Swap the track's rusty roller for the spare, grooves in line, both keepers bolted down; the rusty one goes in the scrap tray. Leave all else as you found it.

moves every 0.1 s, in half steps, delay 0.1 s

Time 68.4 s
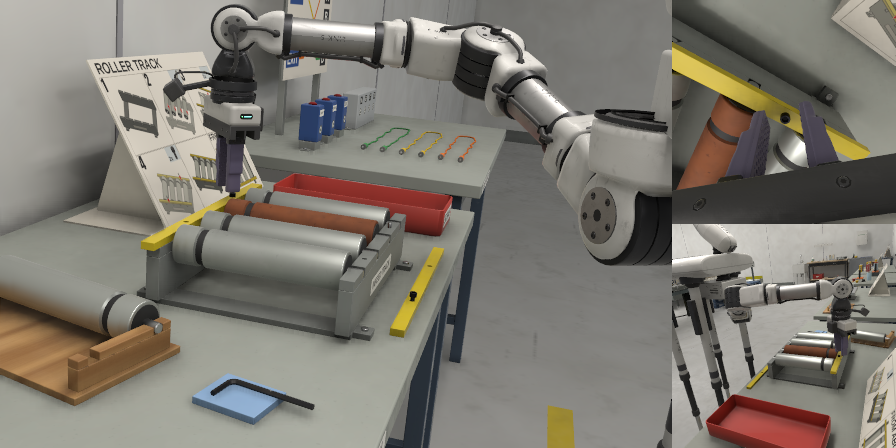C514 R466564535500600500451500587028e556509533

R509506502500504500500
R507508501
R504510501
R502510501
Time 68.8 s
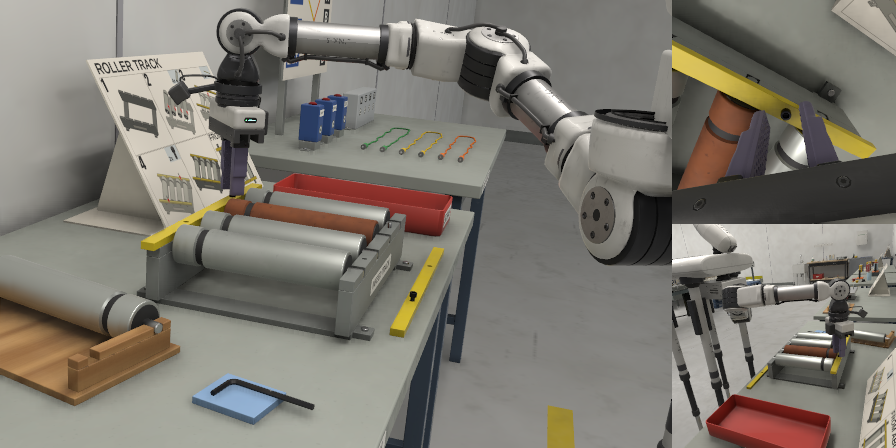C514 R468566535500600500453500588028e558509534

R500512500
R498512499
R500512500
R500500500
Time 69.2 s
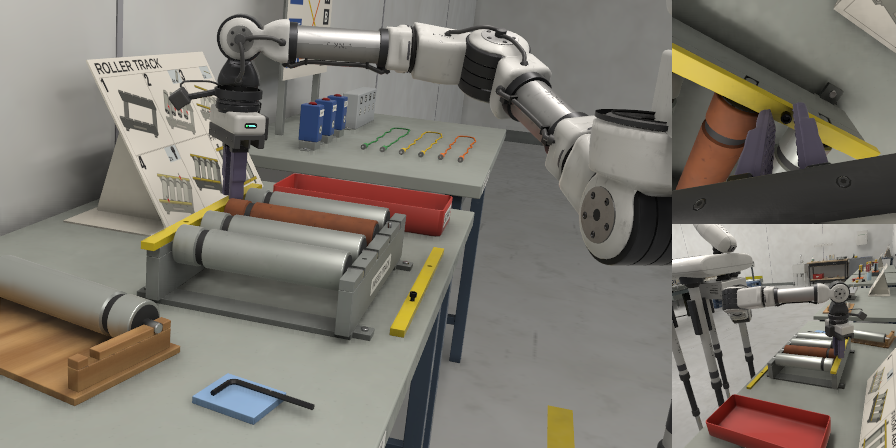C514 R468567535500600500453500588018e558510534

hold
hold
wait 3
R499500502500500500482
hold
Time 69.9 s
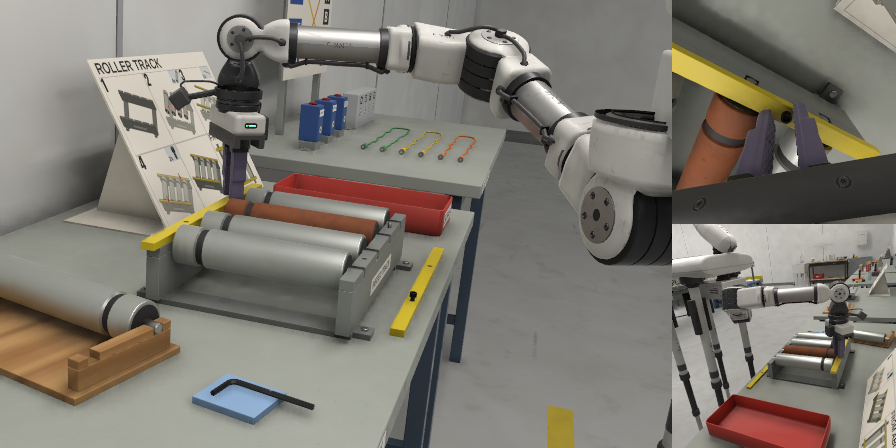C514 R468567535500600500453500588018e558510534

hold
hold
hold
hold
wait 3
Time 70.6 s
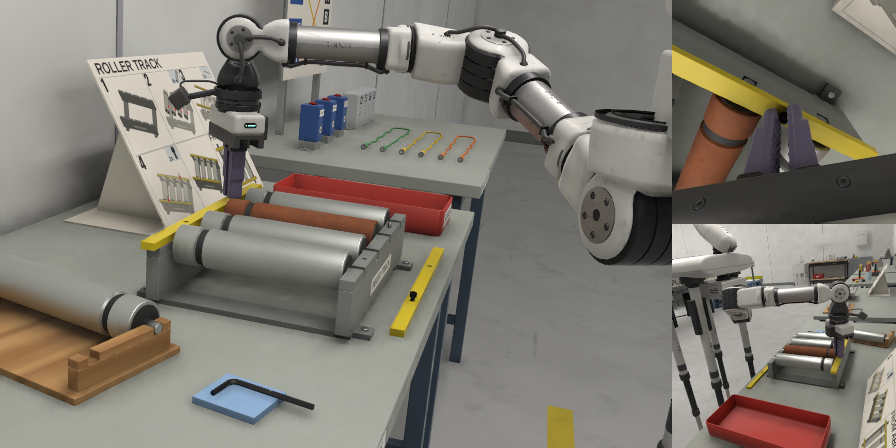C514 R468567535500600500453500588009e558510534

hold
R501498498500486500500
R501498498500446500500
R501498498500406500500
R501498498501388498500
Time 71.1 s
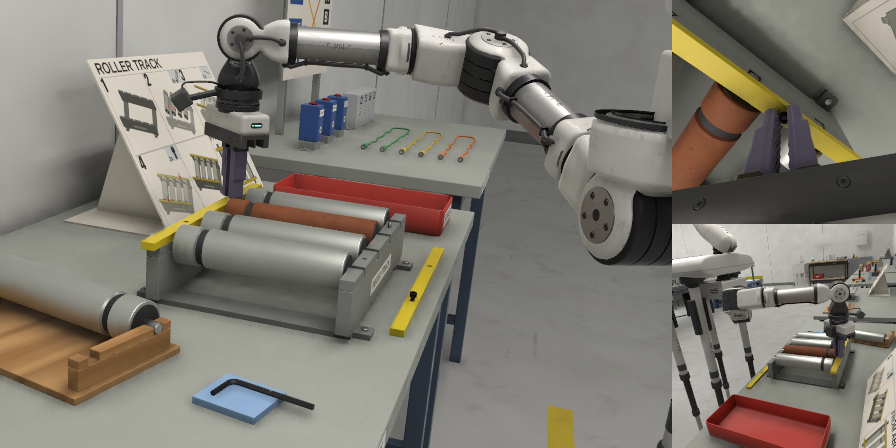C514 R468567536500600500432500573009e558511534

R500498497501386498500
R500498497501386498500
R500498497500386500500
R500498497500386500500
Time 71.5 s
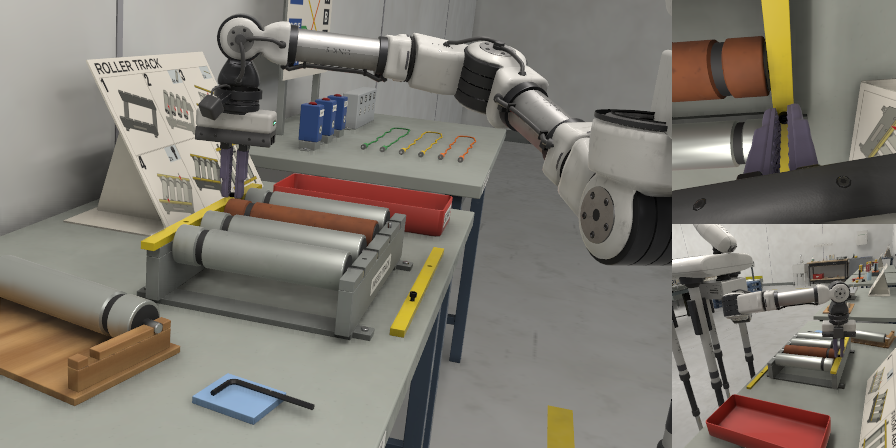C514 R468567536500600500400500498009e558515536

R498498499500386500500
R498498499500386500500
R498498499501386498500
R498498499501384498500
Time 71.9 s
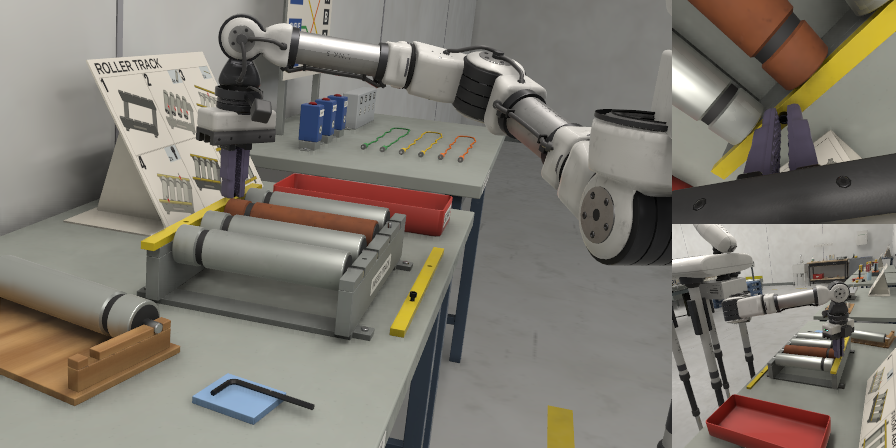C514 R468567536499600500434500425009e558518537

R500500497500384500500
R498500496500386500500
R498500496500386500500
R498500496500386497500
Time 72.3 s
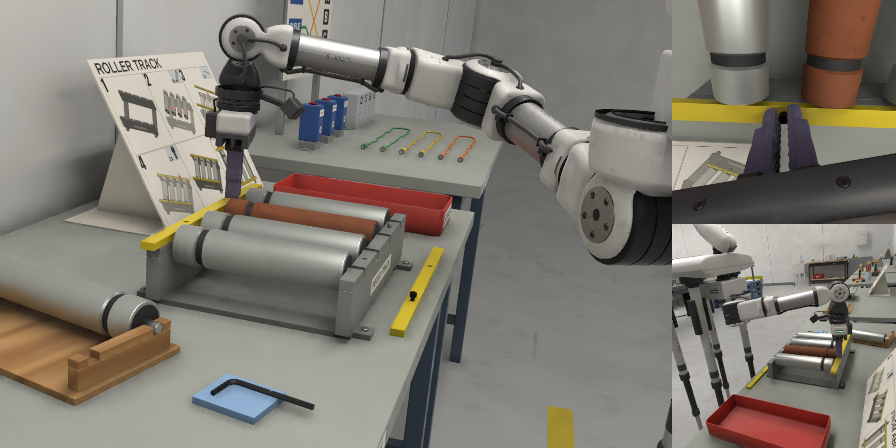C514 R468567536499600500512501401009e558521537

R498500496500386497500
R498500496500386500500
R498500496500386500500
R498500496498384499500
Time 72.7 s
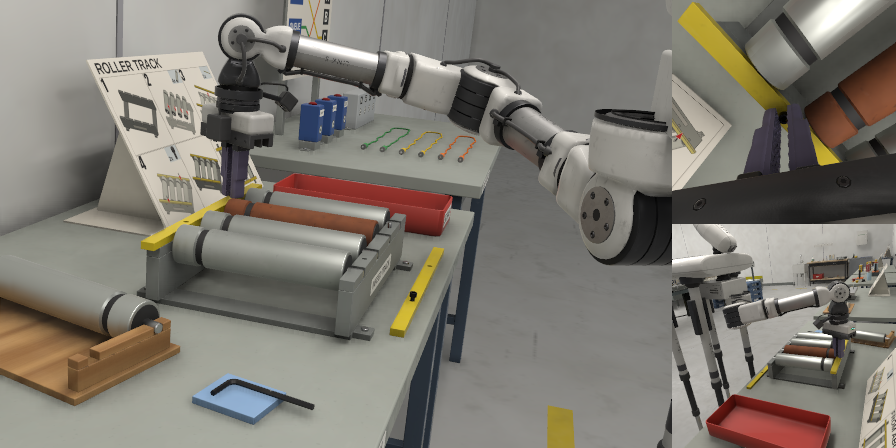C514 R468567536499600501582501442009e557523538

R498498496498384499500
R498498496500386500500
R498498496500386500500
R498498496500386500500
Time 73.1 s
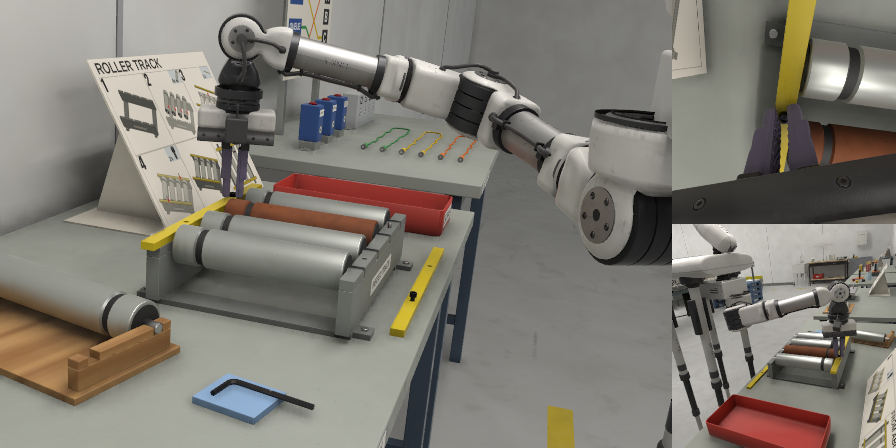C514 R468567536499600500598501522009e557525538

R500498494500386497500e497514500
R500498494500386497500
R500498494501398498500
R500498497500440500500
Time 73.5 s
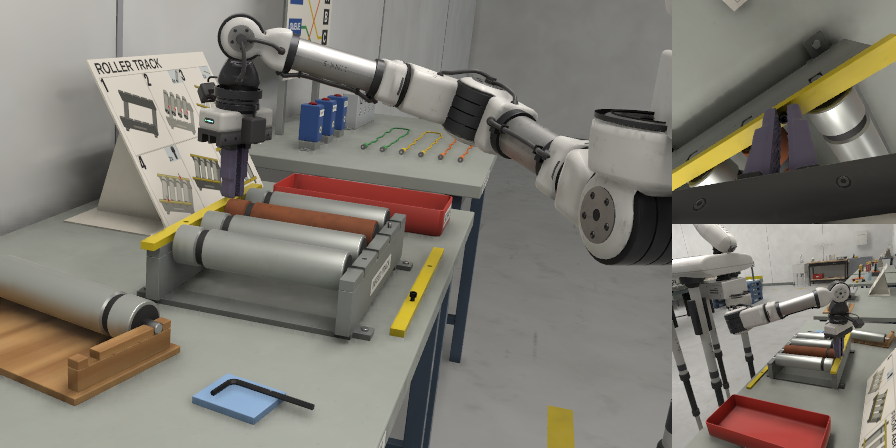C514 R468567536500600500550500587009e556527538

hold
hold
R500498494498500499514
R500498494498500499505
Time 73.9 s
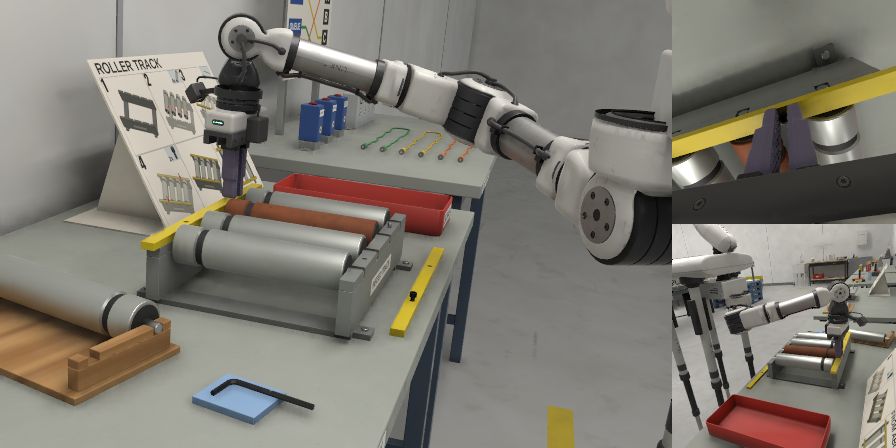C514 R468567536500600501535500594009e556528538

hold
hold
R500500500
R500500503499532502500e506484500
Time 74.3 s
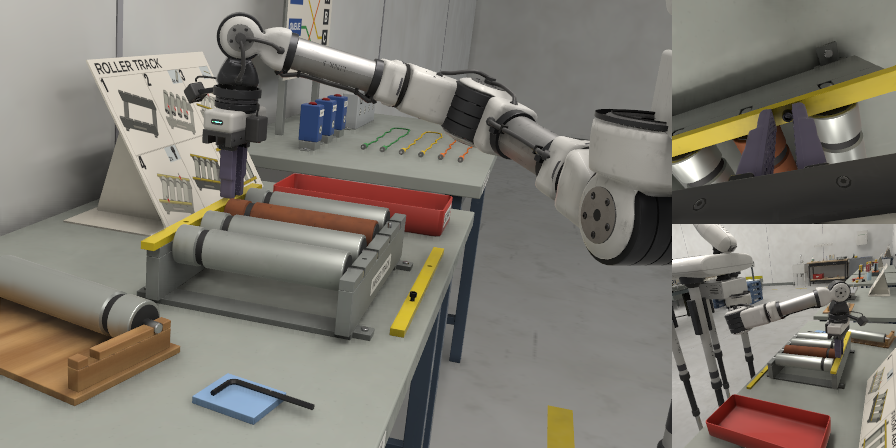C514 R468567535500600500535500594014e556528538

R500500500499578502500e510472498
R500500500500606500500
R500500500500612500500
R500500500499612502500
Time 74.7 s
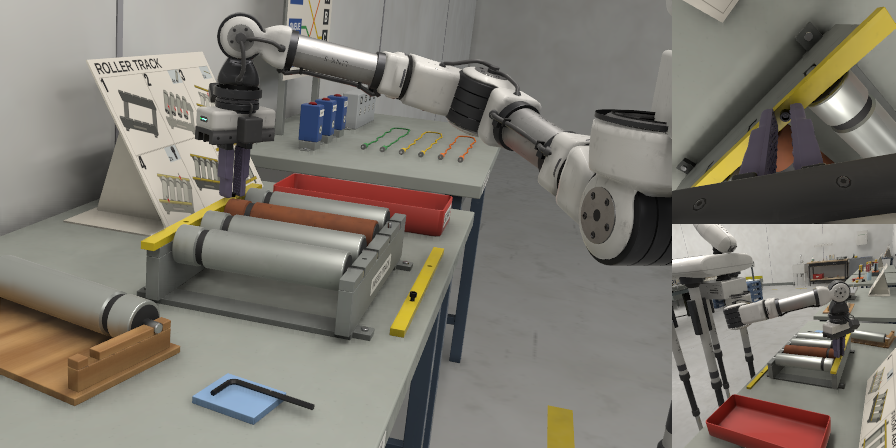C514 R468567535500600500580500560014e557524538

R502500501499612502500
R500500500499612502500
R500500500499612502500
R500500500500612500500
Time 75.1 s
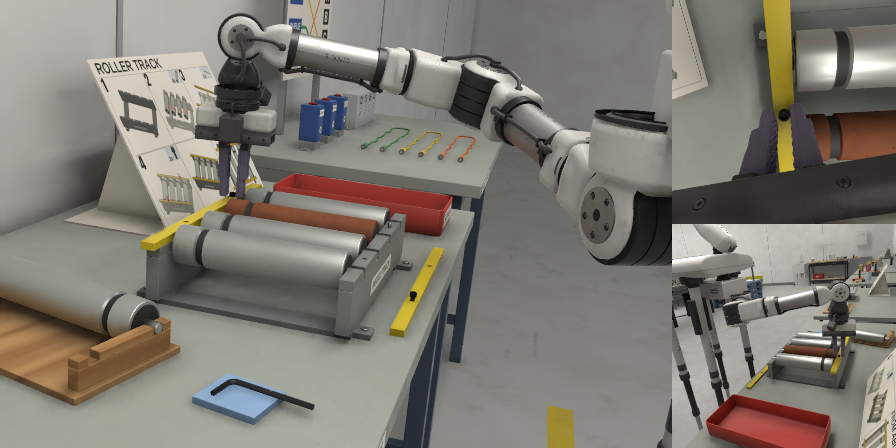C514 R468567535500600500598500482014e557521537

R500500500500612500500
R498500499499612502500
R500500500499612502500
R502500501500612500500
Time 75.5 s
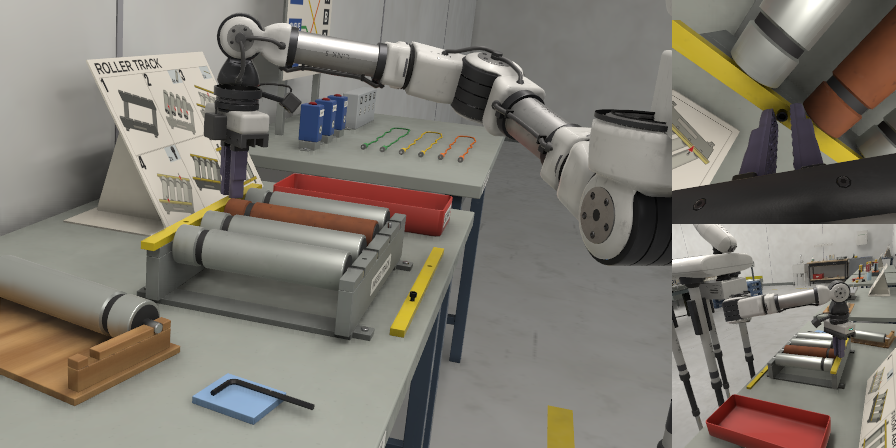C514 R468567535500600500553500415014e558518537

R500500500500612500500e501494498
R500500500499612502500
R500502500499612502500
R502500501500612500500
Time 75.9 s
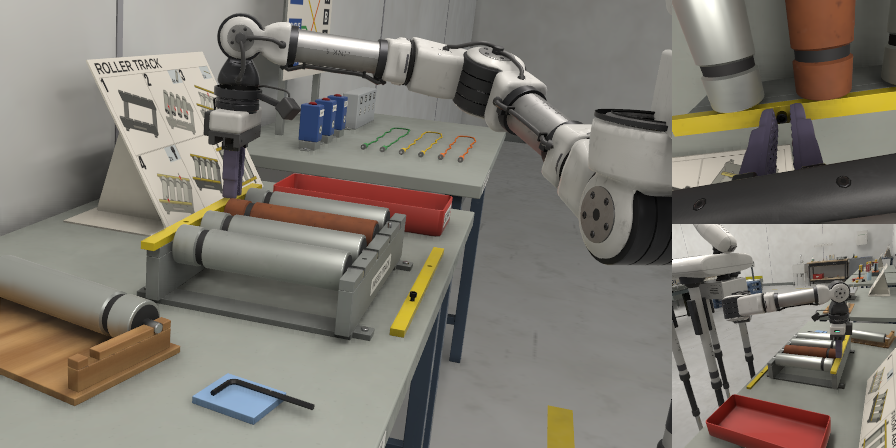C514 R468567535500600499474499404014e558516536

R500500500500612500500
R499500502502612501500
R500500500499612502500
R500498500499612502500
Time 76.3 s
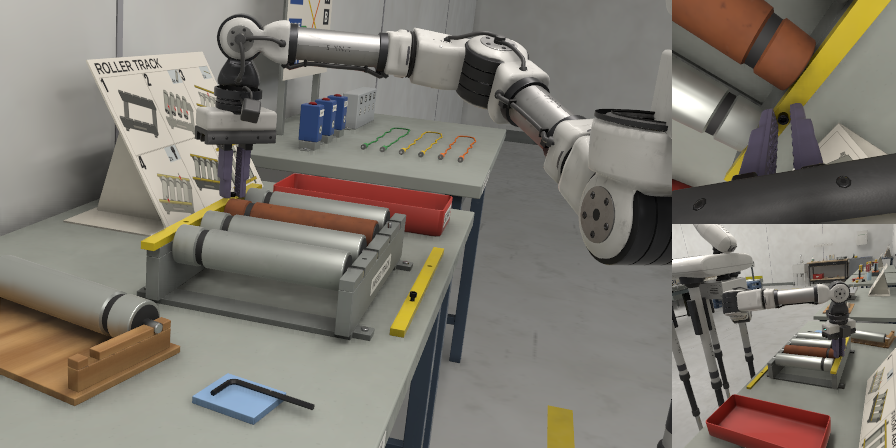C514 R468567535500600500411500454014e558512535

R500500500499612502500e500492497
R500500500500610500500e499512504
R500502500500610500500
R500500500499612502500
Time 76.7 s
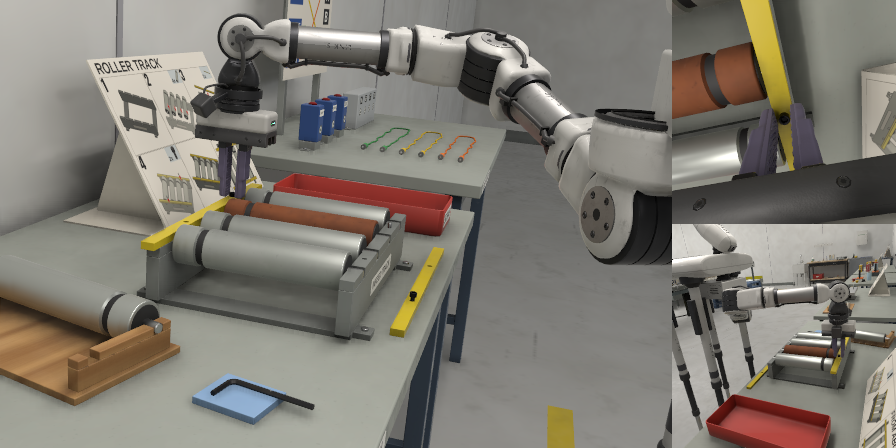C514 R468567535500600500406500534014e558511534

R500498500499612502500e502486494
R500500500500580500500
R500502500500534500500
hold
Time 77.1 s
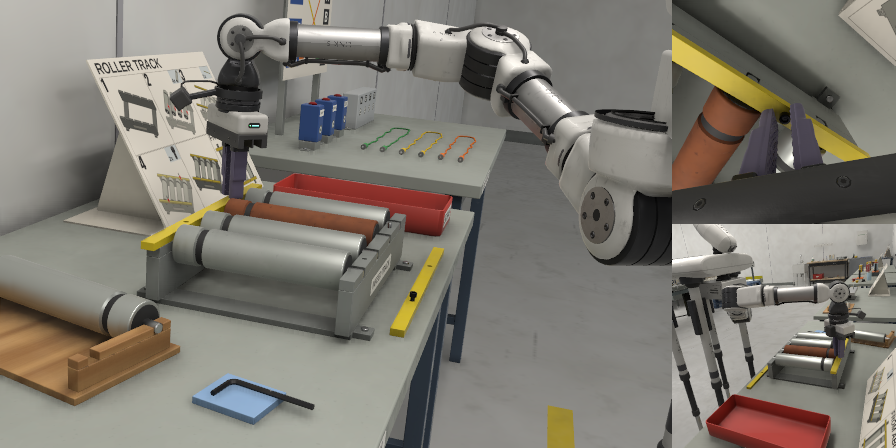C514 R468567535500600500447500585014e558509534

hold
R500500500500500500487
hold
hold
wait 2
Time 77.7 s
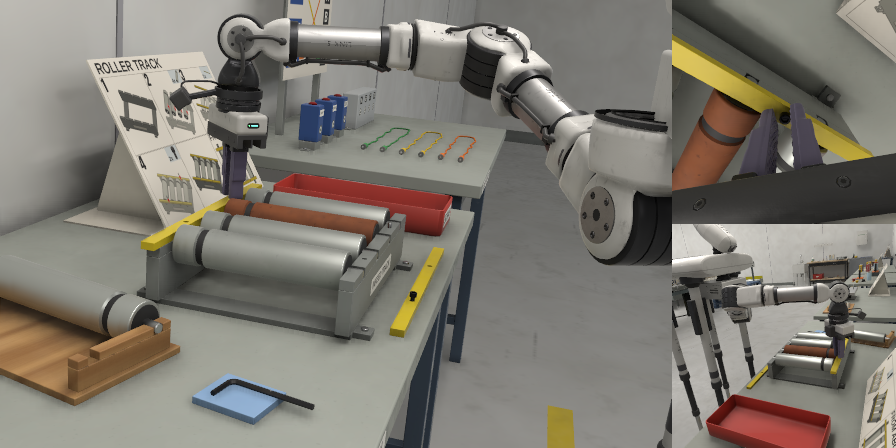C514 R468567535499600500447499585010e559509534

hold
R501500498498498499500
R501500498498466499500
R501500498500422500500
R501500498501394498500
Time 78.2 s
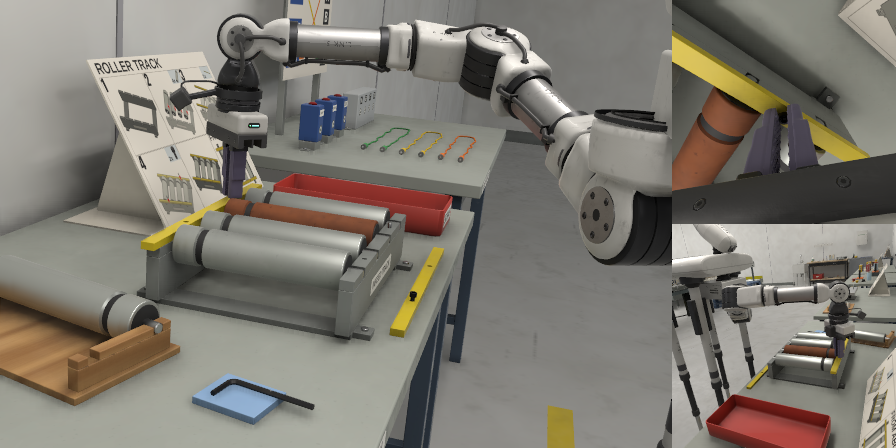C514 R468567535500600500440500580009e558509534

R501500498501388498500
R501500498501386498500
R498500499500386500500
R498500499500386497500
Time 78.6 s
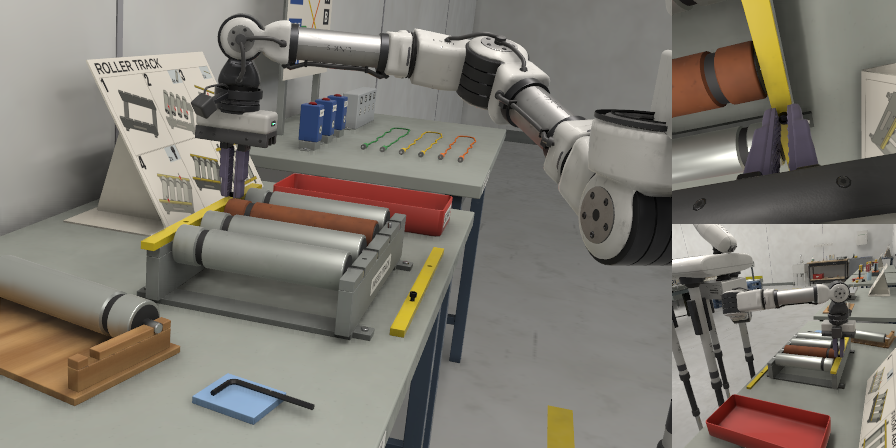C514 R468567535499600500401499513009e558513535

R498500499501386498500
R498500499500386500500
R498500499500386500500
R498500499500386500500
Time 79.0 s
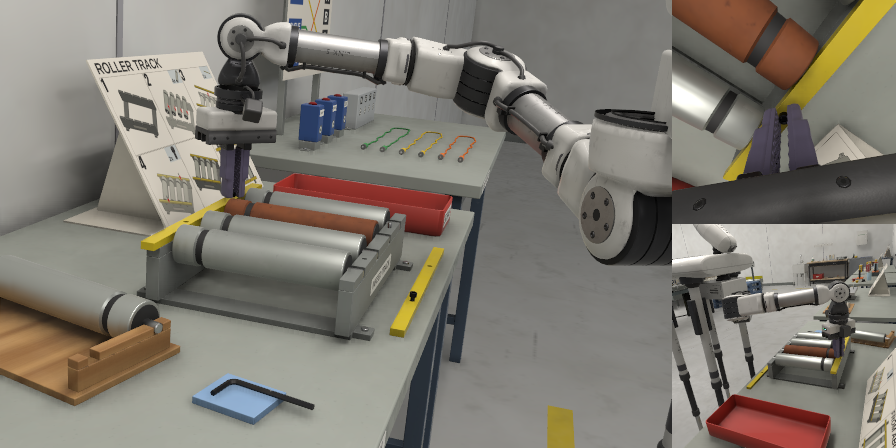C514 R468567536500600500424500435009e558517536

R498500499500386500500
R498500499500386500500
R497500497500386500500
R498500496501386498500
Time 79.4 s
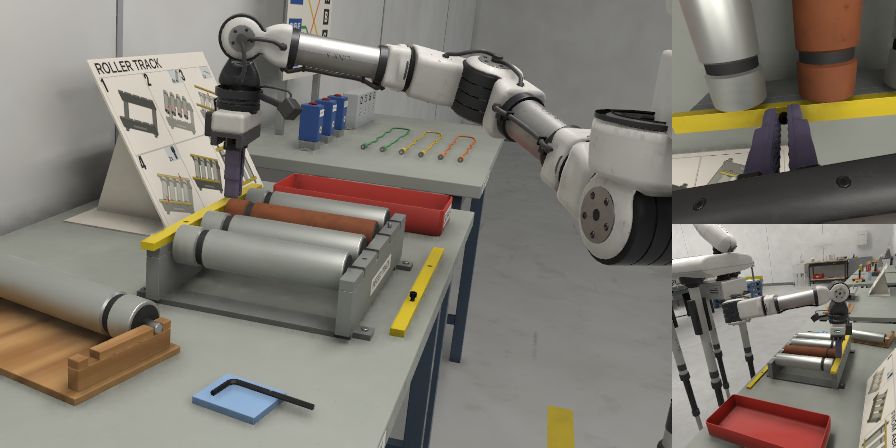C514 R468567536500600500498500400009e558520537

R498500496501384498500
R498500496500384500500
R498500496498386499500
R498500496498386499500
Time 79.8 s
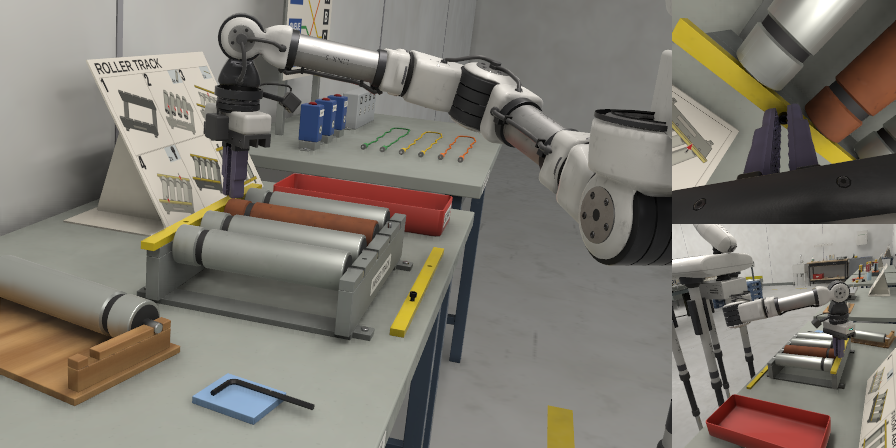C514 R468567536500600501573501432009e557522538

R498500496498386499500
R498500496500386500500
R498500496500386500500
R500500494500386497500
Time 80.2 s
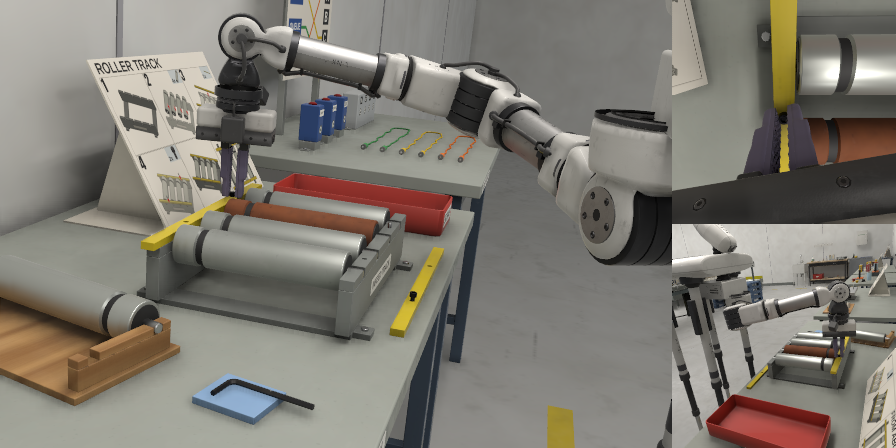C514 R468567536499600500600501508009e557525538

R500500494500386497500
R500500494498384499500
R500500494498386499500
R501500496500418500500
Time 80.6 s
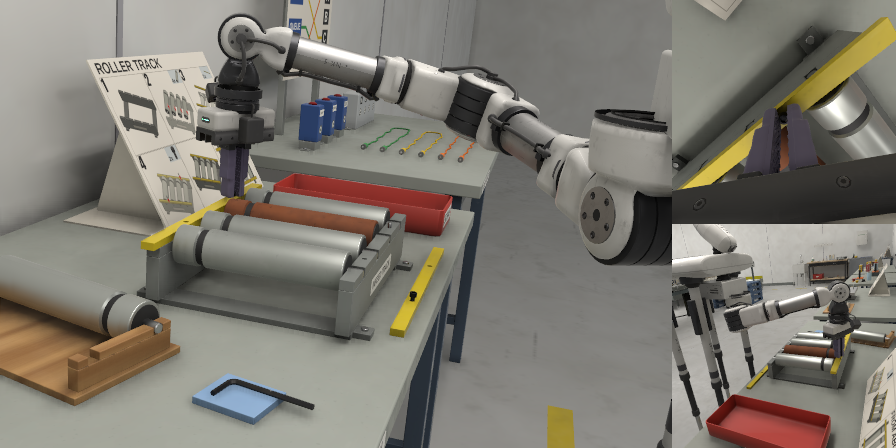C514 R468567536500600500561500579009e557526538

R501500496500464500500
hold
hold
R500500500500500500500
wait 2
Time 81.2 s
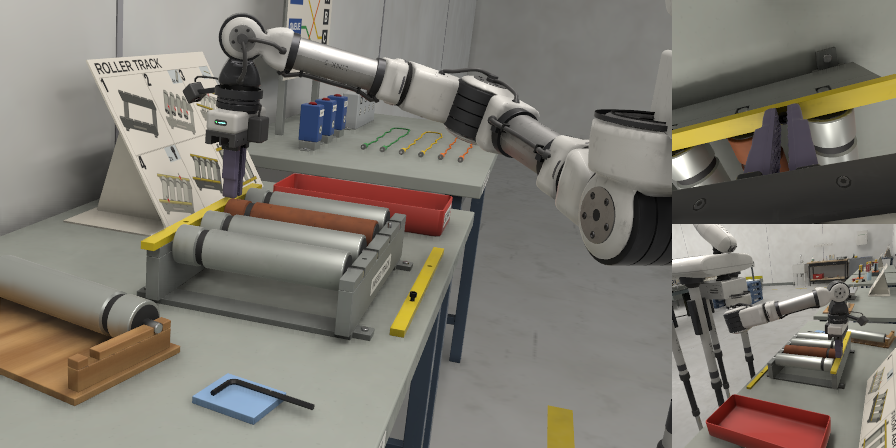C514 R468567536499600501528500596009e557527538

hold
R500500500500500500514
R500500500500500500505
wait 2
R500500500500508500500
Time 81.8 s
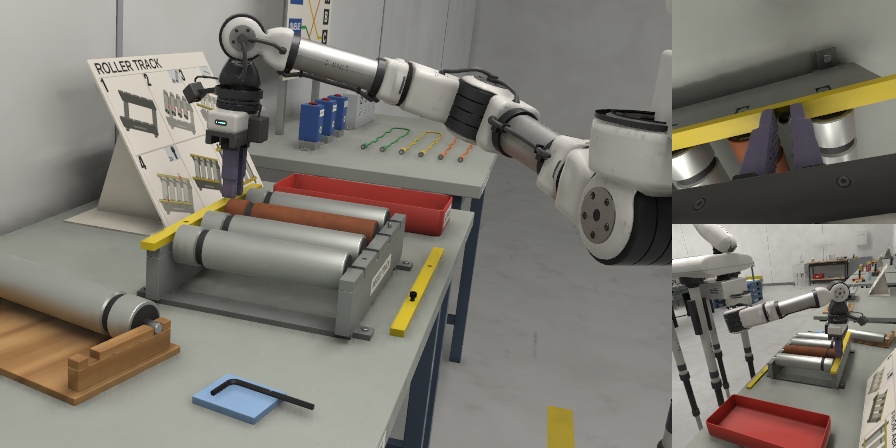C514 R468567536499600501528500596014e557527538

R500500497498546499500
R500500497498588499500
R500500497499610502500
R500500500499614502500
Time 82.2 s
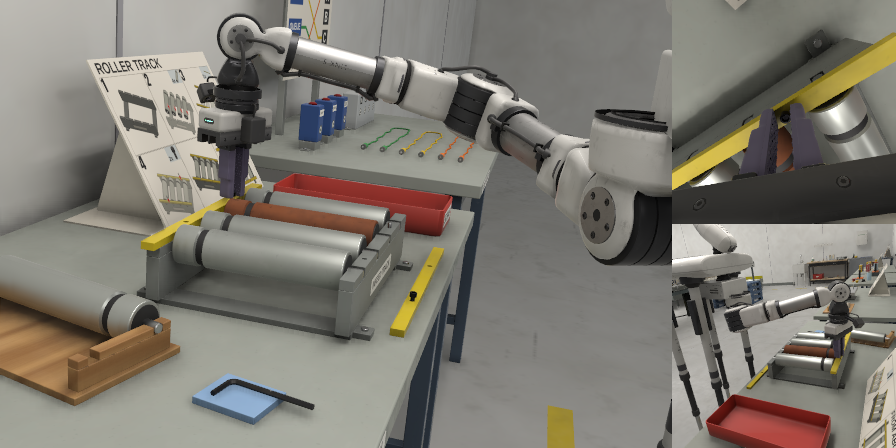C514 R468567535500600500566500575014e556526538

R500500500499614502500
R500500500499612502500
R500500500499612502500
R500500500500614500500
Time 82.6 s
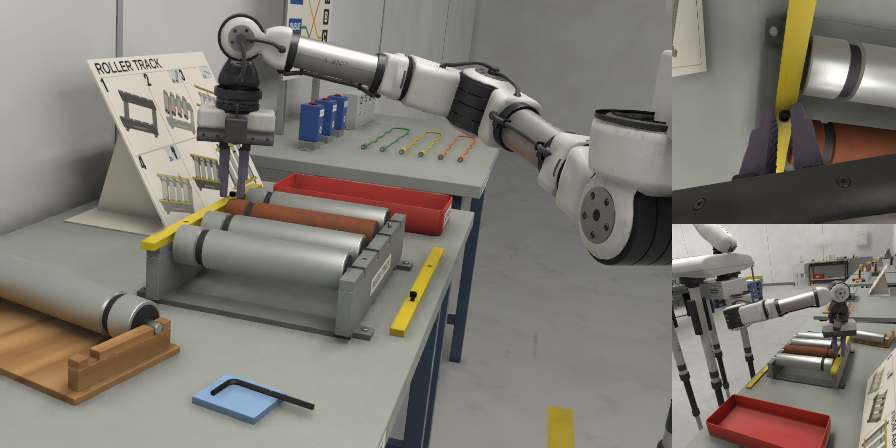C514 R468567535499600500600501502014e557524538

R500500500500614500500
R500500500499614502500
R500498500499614502500
R500500500499612502500
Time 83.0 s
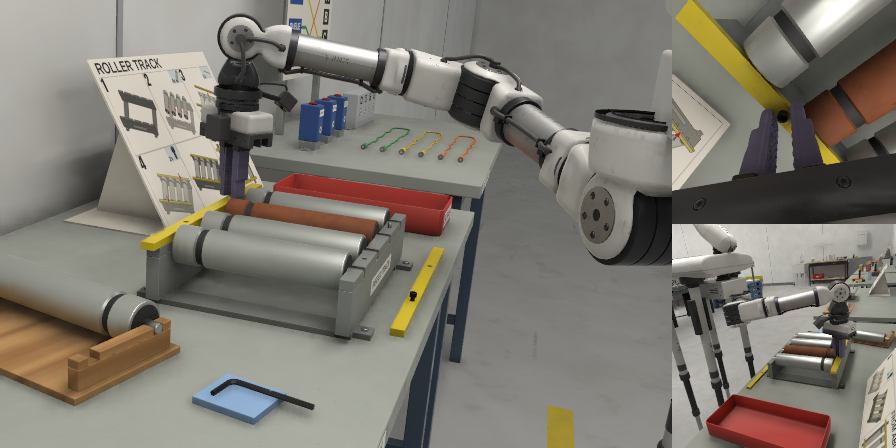C514 R468567535500600500568500427014e557522537

R500500500500612500500
R500500500500614500500
R500500500499614502500
R502500501499614502500
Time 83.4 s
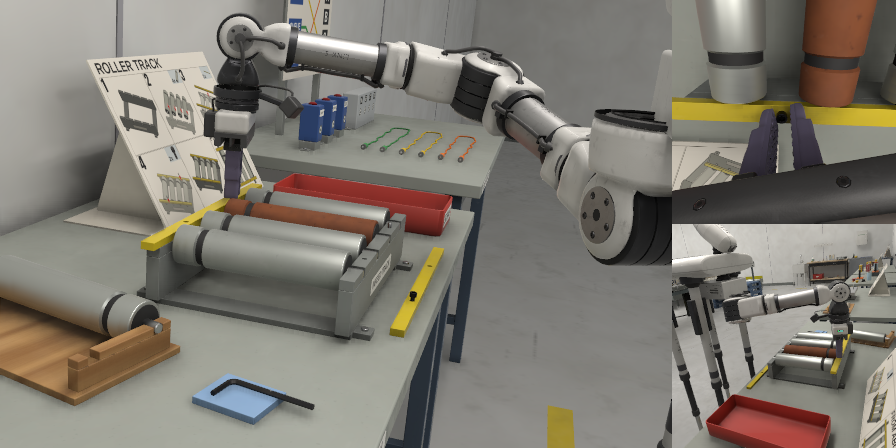C514 R468567535500600500491500400014e557518537

R500500500499614502500
R500500500500612500500
R500500500500612500500
R500500500500614500500
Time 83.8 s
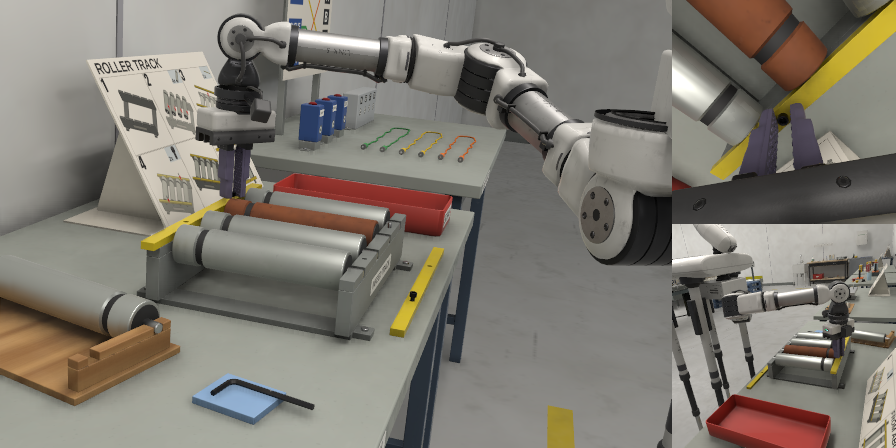C514 R468567535500600500420500440014e558515536

R500500500499614502500e501486496
R500500500499614502500
R500500500500614500500
R500500500500612500500e500502500
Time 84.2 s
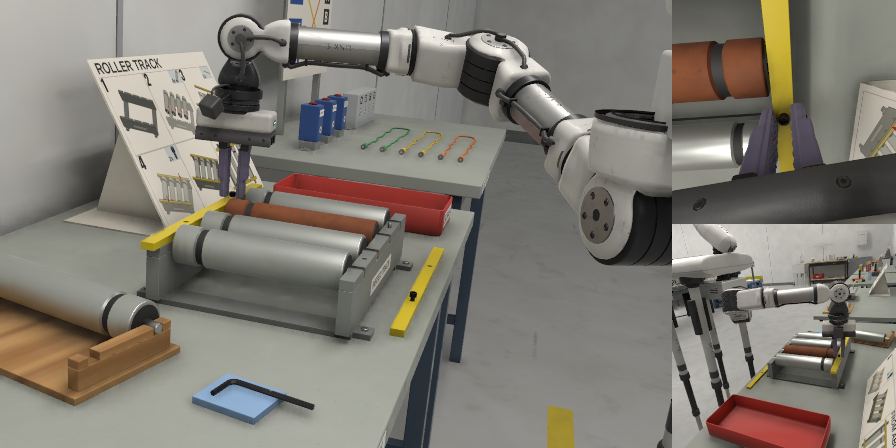C514 R468567535500600500404500530014e558510534

R500500500499612502500
R502502501499606502500e503498500
R500500500500568500500
hold
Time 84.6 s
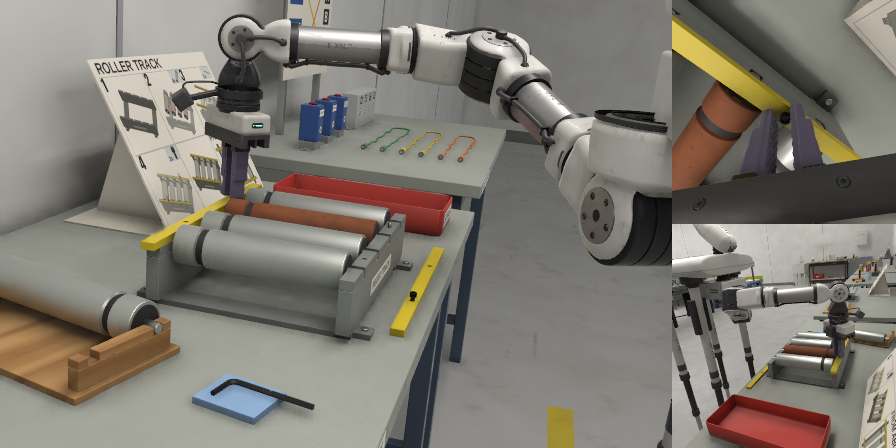C514 R468567535500600500443500582014e559511534

R500500500500504500500
hold
hold
R500500500500498500487
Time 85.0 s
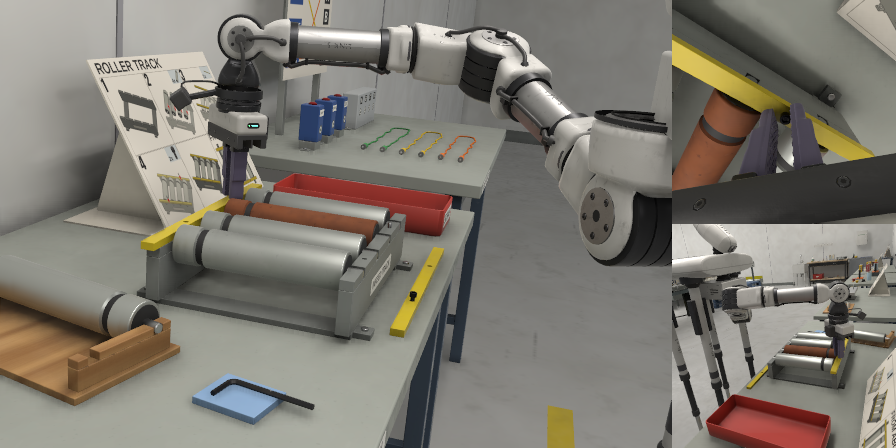C514 R468567535500600500448500585014e559510534

hold
R500500500500500500500
hold
hold
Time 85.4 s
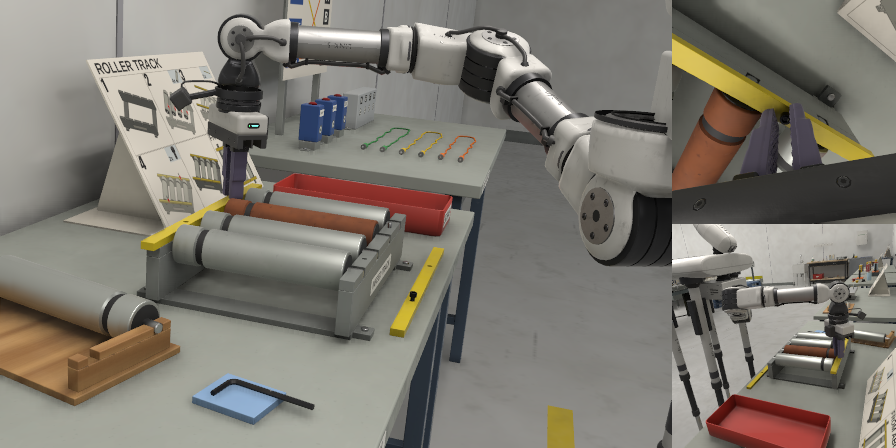C514 R468567536499600500447500585009e559510534

hold
R501500498500492500500
R501500498500454500500
R500500497501412498500
